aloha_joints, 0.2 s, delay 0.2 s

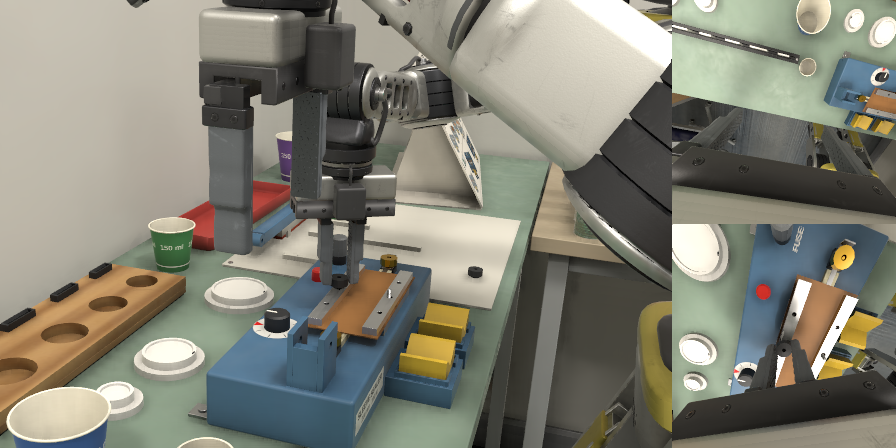R joints 74 9 -80 99 -104 100 148, 366 35 920, -1 0 -100, -87 -50 0, 20. L joints 157 86 -127 116 -72 115 -147, 302 394 1112, 0 0 -100, 0 -100 0, 110. Torso joints 408. Base. Camera 122 837 1261, 28 -90 -32, -95 -31 4
[2.748, 1.498, -2.212, 2.026, -1.250, 2.011, -2.566, 1.00, 1.292, 0.154, -1.391, 1.735, -1.819, 1.743, 2.581, 0.18, 0.408, 0.000, 0.000, 0.000]

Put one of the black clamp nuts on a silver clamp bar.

[2.747, 1.498, -2.213, 2.026, -1.251, 2.011, -2.566, 1.00, 1.292, 0.157, -1.391, 1.738, -1.819, 1.744, 2.580, 0.32, 0.408, 0.000, 0.000, 0.000]
